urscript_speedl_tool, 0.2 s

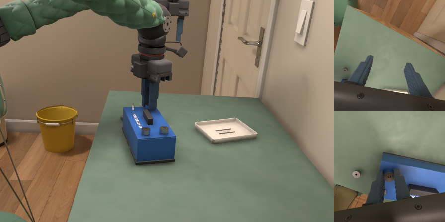R -24 333 870, 0 100 0, 66 0 -76, 19. L 17 213 1151, -1 100 0, 96 1 28, 60. Camera 416, 3 38 93, 100 -7 0

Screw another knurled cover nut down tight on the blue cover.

speedl(in_tool([0.001, -0.001, -0.003, 0.02, 0.00, 0.45]), a=5) # right
rq_move(255) # right
speedl(in_tool([0.001, 0.000, 0.000, 0.00, 0.00, 0.00]), a=5) # left
rq_move(116) # left
